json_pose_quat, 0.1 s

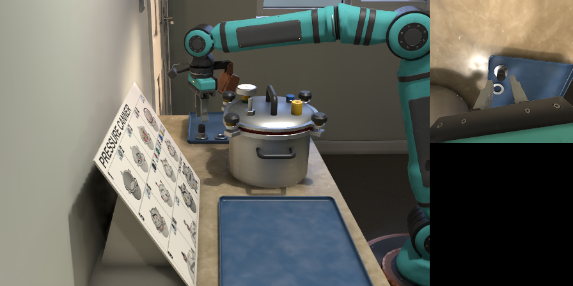R 733 -227 940, 0 0 -100, 27 -96 0, 35. Camera 820 1115 1439, -9 -91 -40, -100 9 0
{"arm": {"position": [0.733, -0.227, 0.940], "rotation": [0.002, 0.991, 0.135, 0.001], "gripper": 0.035}}

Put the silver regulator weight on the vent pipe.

{"arm": {"position": [0.734, -0.226, 0.913]}}
